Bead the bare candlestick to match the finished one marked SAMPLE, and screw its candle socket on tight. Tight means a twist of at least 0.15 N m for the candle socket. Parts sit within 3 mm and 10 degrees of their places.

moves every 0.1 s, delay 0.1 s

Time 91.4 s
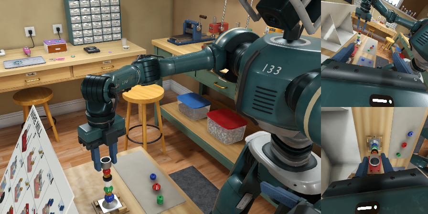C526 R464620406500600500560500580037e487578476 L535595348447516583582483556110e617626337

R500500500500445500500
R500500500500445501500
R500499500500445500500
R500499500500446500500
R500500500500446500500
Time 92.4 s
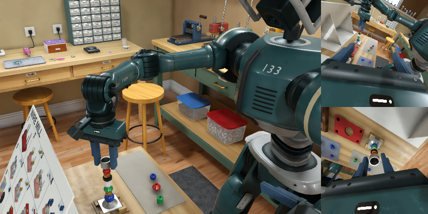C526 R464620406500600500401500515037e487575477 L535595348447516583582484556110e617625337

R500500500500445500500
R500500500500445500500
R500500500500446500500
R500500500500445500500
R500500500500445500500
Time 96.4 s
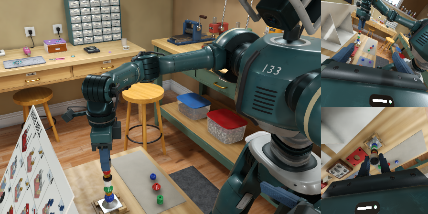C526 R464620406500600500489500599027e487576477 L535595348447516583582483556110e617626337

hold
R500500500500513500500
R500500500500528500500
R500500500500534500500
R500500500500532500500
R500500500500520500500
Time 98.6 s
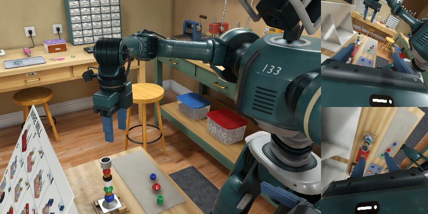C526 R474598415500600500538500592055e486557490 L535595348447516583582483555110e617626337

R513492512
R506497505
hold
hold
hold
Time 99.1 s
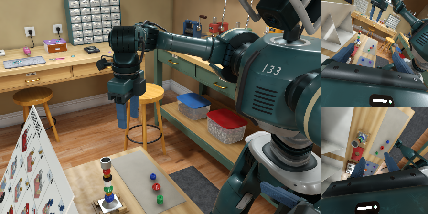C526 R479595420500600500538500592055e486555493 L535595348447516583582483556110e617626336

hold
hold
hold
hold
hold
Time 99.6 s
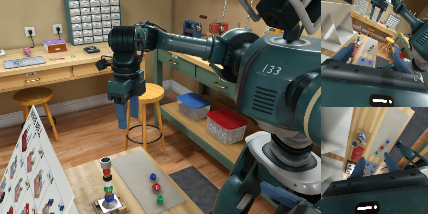C526 R479595420500600500538500592055e486555493 L535595348447516583582483556110e617626336

hold
hold
hold
hold
hold
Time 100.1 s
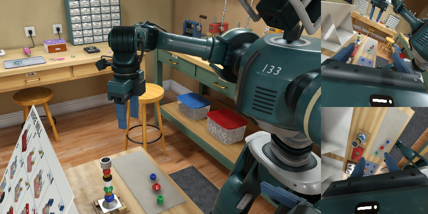C526 R479595420500600500538500592055e486555493 L535595348447516583582483556110e617626336

done
